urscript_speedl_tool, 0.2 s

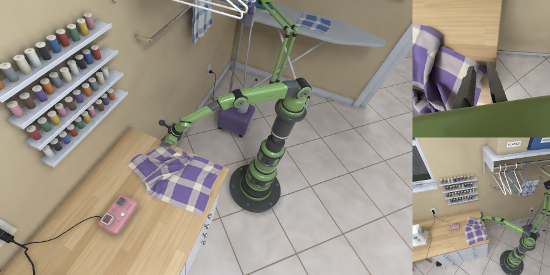R -171 1089 810, -54 84 6, 11 0 99, 24. Camera 1866, 5 78 62, 100 -6 0

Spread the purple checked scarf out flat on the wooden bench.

speedl(in_tool([-0.023, 0.000, 0.037, 0.01, -0.02, 0.01]), a=5)
rq_move(197)
